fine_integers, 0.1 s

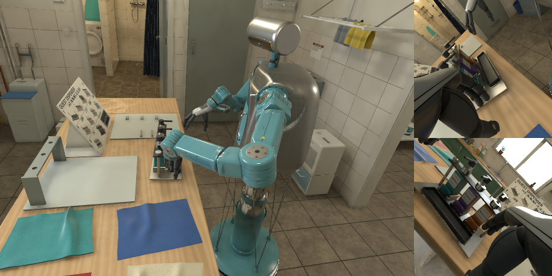R 358 -73 121, 18 9 -98, 87 46 20, 92, tips 15 -7 124, 21 101 125, 4 100 126. L 373 313 123, -1 -1 -100, -35 94 0, 38, tips 15 -20 124, 24 -73 125, 6 -73 125. Base. Camera 189 1096 740, 8 -87 -49, -99 -13 8
35810,-7268,12107,15568,25933,2533,9219,1497,-677,12417,2124,10068,12536,389,10016,12568,37263,31313,12322,5634,-30831,71,3770,1476,-2025,12428,2351,-7296,12538,600,-7295,12520,0,0,0

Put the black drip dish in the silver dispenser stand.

35831,-7260,12092,15586,25923,2518,9600,1487,-1188,12316,2124,10568,12435,393,10628,12549,37263,31304,12331,5634,-30832,68,3802,1486,-2035,12430,2316,-7279,12540,597,-7278,12515,-2,-3,0
